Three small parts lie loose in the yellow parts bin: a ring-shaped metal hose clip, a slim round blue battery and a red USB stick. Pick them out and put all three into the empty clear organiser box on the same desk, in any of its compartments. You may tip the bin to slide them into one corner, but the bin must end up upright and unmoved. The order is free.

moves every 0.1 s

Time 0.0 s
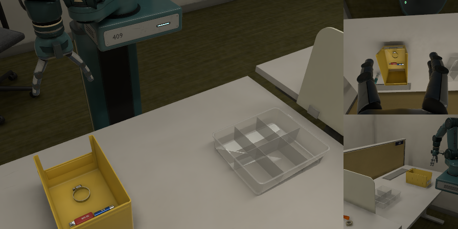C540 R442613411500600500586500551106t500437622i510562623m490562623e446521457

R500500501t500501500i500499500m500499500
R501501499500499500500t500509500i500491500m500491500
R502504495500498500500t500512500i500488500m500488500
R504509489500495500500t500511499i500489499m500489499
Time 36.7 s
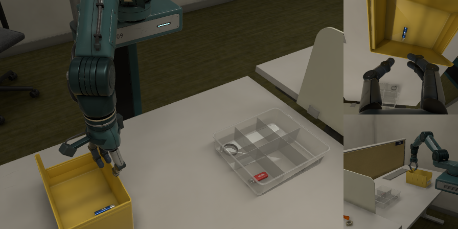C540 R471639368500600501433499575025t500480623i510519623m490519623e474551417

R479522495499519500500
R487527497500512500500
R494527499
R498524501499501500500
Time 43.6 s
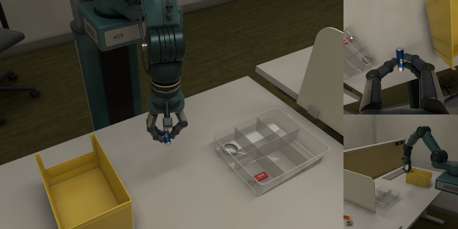C540 R504634390499600500402499483010t500487621i510511623m490511623e493539431

R534499520500469499500
R535500521500468499500
R534500521500468500500
R534499521500468500500
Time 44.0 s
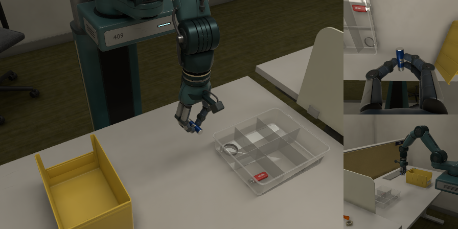C540 R520634399500600499422499438010t500487621i510511623m490511623e502537437

R534499520501469499500
R534499520501469499500
R534499521500468500500
R534499521500468500500
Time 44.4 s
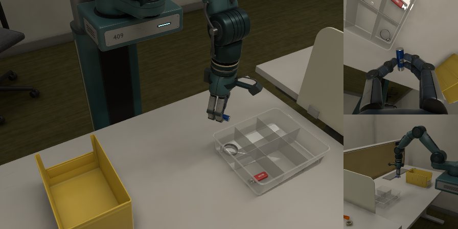C540 R536634408499600500461500408010t500487621i510511623m490511623e510537442

R534500520500468499500
R534500520500468499500
R534499520500468500500
R534500521500468500500
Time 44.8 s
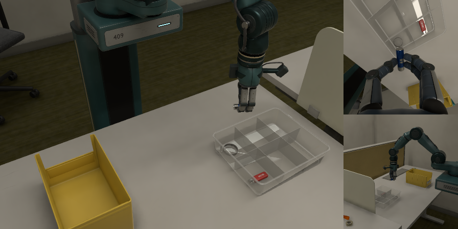C540 R552634417499600500510500400010t500487621i510511623m490511623e519539447

R533503520500469499500
R530511518500472499500
R525518516500477500500
R516524510500485500500
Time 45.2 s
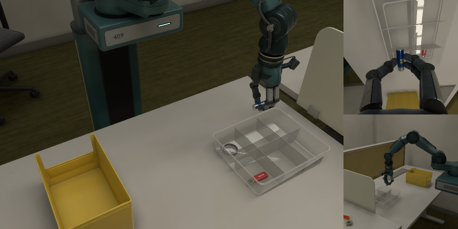C540 R564639424499600500545500411010t500487621i510511623m490511623e528545450

R507527505500492499500
R501526502
R499523501
R499519500
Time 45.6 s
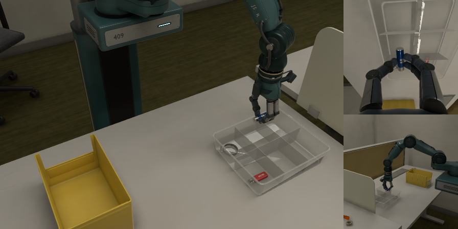C540 R566652425500600500551500414010t500487621i510511623m490511623e532552449

R499515500
R499510500
R498507501
R498504501
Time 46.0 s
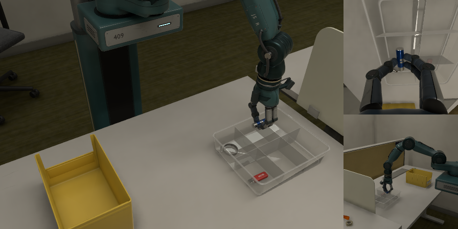C540 R566656425500600500551500414010t500487621i510511623m490511623e534556447

hold
R499499500
R499499500
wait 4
R498499500
hold
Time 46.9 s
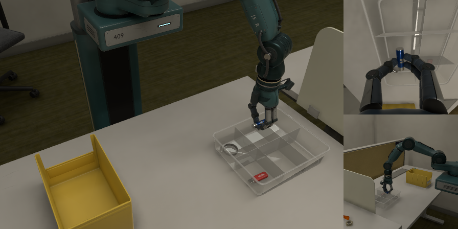C540 R566657425500600500551500414010t500487621i510511623m490511623e534556447

hold
hold
R499506500
R499514500
R499523500
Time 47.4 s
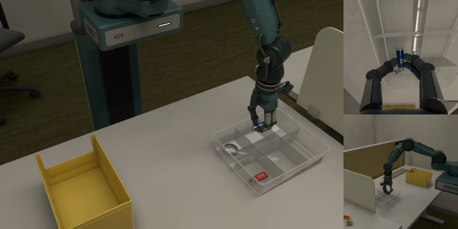C540 R566660425500600500551500414010t500487621i510511623m490511623e535559447

R499528501
R499525501
R499520500
R499514500
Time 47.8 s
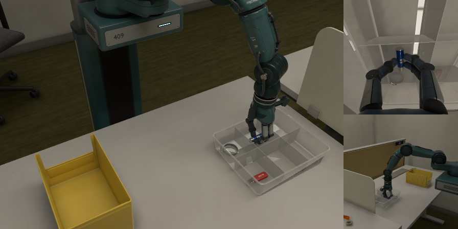C540 R566670425500600500551500414010t500487621i510511623m490511623e537568445

R499510501
R499506501
R499503500
hold
